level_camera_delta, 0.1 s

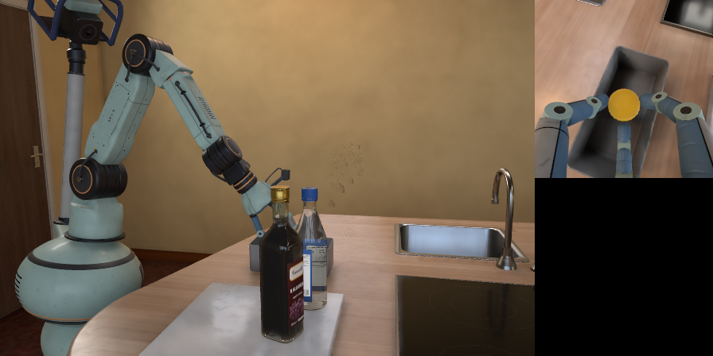R 43 314 1102, 62 79 5, -32 31 -89, 42, tips 0 -30 147, 26 15 147, -23 14 146. Camera 1320, 0 16 99, 100 2 0

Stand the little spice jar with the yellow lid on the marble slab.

R500500500500500500498t500500500i501500500m504497501
